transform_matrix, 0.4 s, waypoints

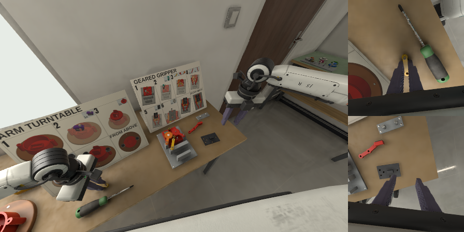R 441 -338 132, 0 0 -100, -15 -99 0, 51. L 302 270 12, 0 0 -100, -99 13 0, 11. Base. Head -10 49. Camera 147 -14 567, 65 -12 -75, -17 -98 0
right matrix: 0.988 -0.151 0.004 0.441 -0.151 -0.989 -0.002 -0.338 0.004 0.001 -1.000 0.132; gripper: 0.051
left matrix: -0.134 -0.991 0.002 0.302 -0.991 0.134 0.003 0.270 -0.003 -0.002 -1.000 0.012; gripper: 0.011
base: 0.000 0.000 0.000
head: -0.175 0.848

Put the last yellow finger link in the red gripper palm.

left matrix: -0.134 -0.991 0.003 0.302 -0.991 0.134 0.002 0.270 -0.003 -0.003 -1.000 0.047; gripper: 0.000
